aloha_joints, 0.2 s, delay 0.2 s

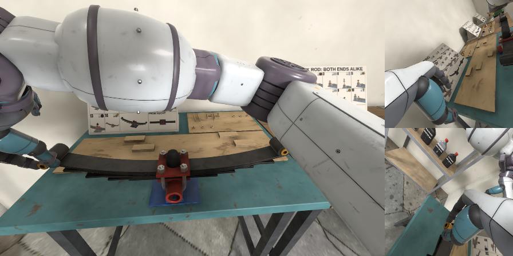R joints 134 3 -77 108 75 -76 16, 539 314 152, 31 -11 -95, 9 99 -9, 9, tips 22 37 154, 24 76 155, 9 56 79. L joints -20 97 70 94 129 -62 -43, 711 493 185, 17 -20 -97, -63 73 -26, 57, tips 21 -19 153, 30 -97 155, 6 -96 155. Torso joints 266. Base. Head -4 31. Camera 271 -6 388, 85 -6 -52, -7 -100 0
[-0.343, 1.702, 1.223, 1.633, 2.247, -1.089, -0.752, 0.48, 0.021, -0.019, 0.153, 0.030, -0.097, 0.155, 0.006, -0.096, 0.155, 2.342, 0.052, -1.344, 1.891, 1.306, -1.322, 0.284, 0.08, 0.022, 0.037, 0.154, 0.024, 0.076, 0.155, 0.009, 0.056, 0.079, 0.266, 0.000, 0.000, 0.000, -0.070, 0.542]

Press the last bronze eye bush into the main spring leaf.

[-0.343, 1.702, 1.223, 1.632, 2.247, -1.089, -0.753, 0.48, 0.021, -0.019, 0.153, 0.030, -0.097, 0.155, 0.006, -0.096, 0.155, 2.342, 0.052, -1.344, 1.890, 1.306, -1.321, 0.284, 0.19, 0.021, 0.027, 0.153, 0.022, 0.088, 0.154, 0.009, 0.054, 0.087, 0.267, 0.000, 0.000, 0.000, -0.069, 0.542]
